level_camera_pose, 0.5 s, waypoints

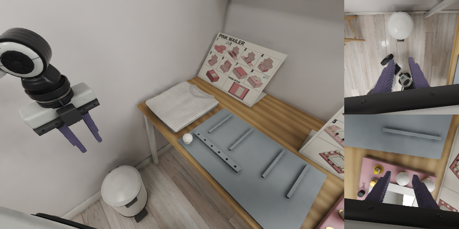R 532 479 100, 0 100 1, 78 -1 62, 56. L -236 362 233, 0 100 0, 69 0 72, 36. Base. Camera 586, 0 73 69, 100 0 0
R633620275500600501578499562056 L441590308500600500569500572036 B500500500

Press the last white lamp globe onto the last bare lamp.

R610620290500600499578500562060
